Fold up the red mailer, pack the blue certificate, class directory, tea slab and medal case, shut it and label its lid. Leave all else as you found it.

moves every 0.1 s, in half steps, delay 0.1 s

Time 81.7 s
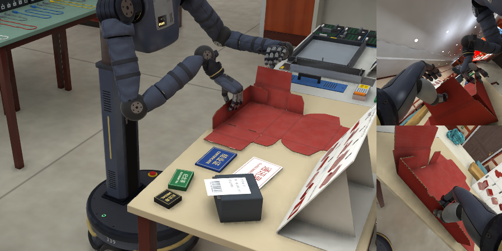C528 R544697664501600500597499474000t517540624i521553626m505549623r489544619l472550609e457684632 L580670695471547417525588541049t515485624i521421625m504421625r488420622l472418609e541671790

L473512452e494512481
L474522455e490516477
L475532457e489518474
L481542463503500499500e491516479
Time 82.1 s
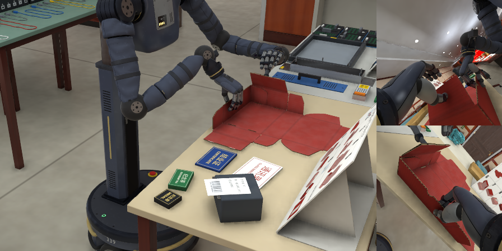C528 R544697664501600500597499474000t517540624i521553626m505549623r489544619l472550609e457683632 L575672686471547416524588541049t515485624i521421625m504421625r488420622l472418609e540673787

L488542476506500497500t501501500e496510486
L504506505507500495500e506492510
L519464533509500496500t501504500
L534444556515500492500
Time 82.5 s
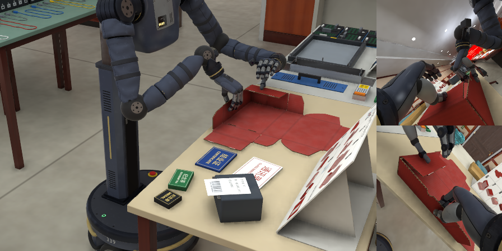C528 R544697664501600500597499475000t517540624i521553626m505549623r489544619l472550609e457684632 L573677683472551419527585544047t515482624i521421625m504421625r488420622l472418609e541672787

L538442565522498489500t501505500
L527452552524490492500
L510464532527482496500
L495476513527478501500t500499500
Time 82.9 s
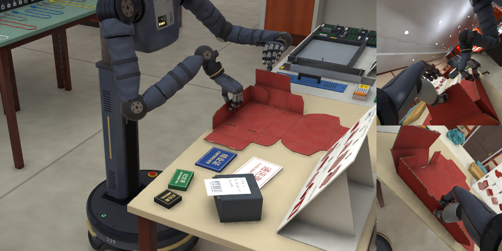C528 R544697664501600500597499474000t517540624i521553626m505549623r489544619l472550609e457684632 L580666695480566427529575560052t516487624i521421625m504421625r488420622l472418609e545661800

L487484502524474501500e500448556
L485490499524474501500
L487490500524474501500
L487490500526474502500
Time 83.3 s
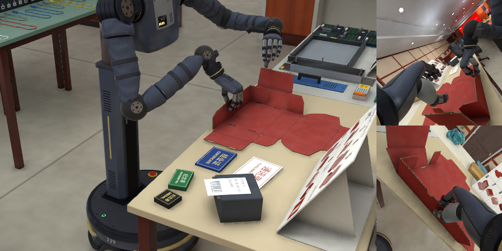C528 R544697664501600500597499474000t517540624i521553626m505549623r489544619l472550609e457684632 L578663697492579439515561577051t516487624i521421625m504421625r488420622l472418609e547648811

Rt493530484r500498499 L485488499526472502500
L485488499523472503500
L485490499521476502500
L492494498512484502500
